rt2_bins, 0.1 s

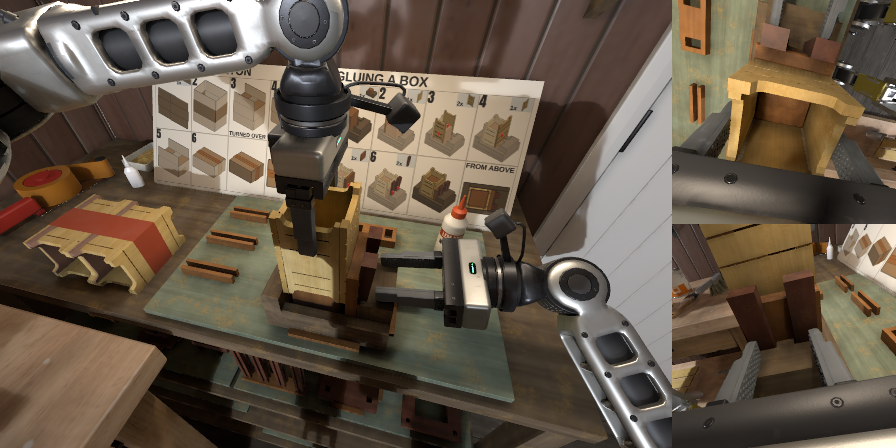R 381 11 107, -1 98 -21, 100 1 0, 50. L 381 106 194, 0 0 -100, -100 -1 0, 87. Base. Head 14 42. Camera 121 20 430, 72 18 -67, 24 -97 0

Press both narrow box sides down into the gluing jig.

0 128 128 129 128 128 128 138 128 128 128 128 128 128 146 128 128 128 128 128
